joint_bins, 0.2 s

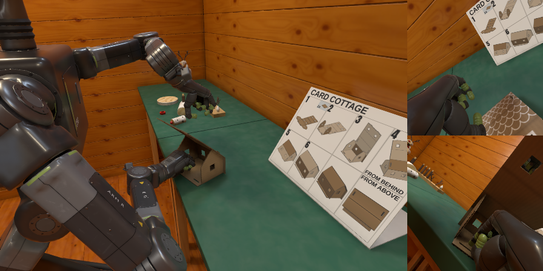R joints 35 22 -93 111 -49 -61 88, 360 95 11, 59 36 -73, 62 37 69, 0, tips 21 44 80, 17 47 124, 6 44 74, -10 40 66, -22 39 60. L joints 99 31 -92 125 60 -98 105, 415 82 201, 0 0 -100, -97 -23 0, 16, tips 17 -26 107, 17 -69 108, 6 -44 74, -10 -40 66, -21 -39 60. Torso joints 295. Base. Camera 197 -636 503, 27 86 -44, 95 -32 -4

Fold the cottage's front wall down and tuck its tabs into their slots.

128 128 128 128 128 128 128 0 128 128 128 128 128 128 128 128 128 128 128 128 128 128 128 128 128 128 128 128 128 128 97 128 142 139 127 112 138 128 128 128 128 128 128 128 128 128 128 128 128 128
